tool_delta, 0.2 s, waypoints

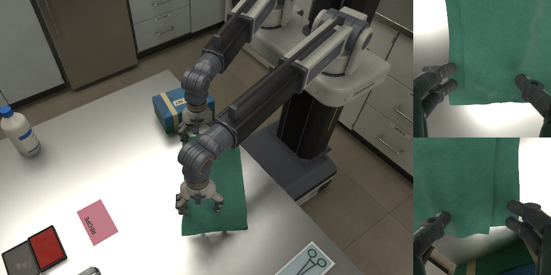R -31 894 738, 0 100 0, -100 0 -1, 67, tips 0 -47 146, 12 38 147, -12 37 147. L -24 897 477, 1 100 0, 100 -1 2, 70, tips 0 49 145, 12 -38 146, -12 -38 147. Camera 1810, 0 77 64, 100 0 0

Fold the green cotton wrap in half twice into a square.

R501510503501500499482t500509500i500488500m500488500 L500487503500500499482t500491500i500512500m500512500
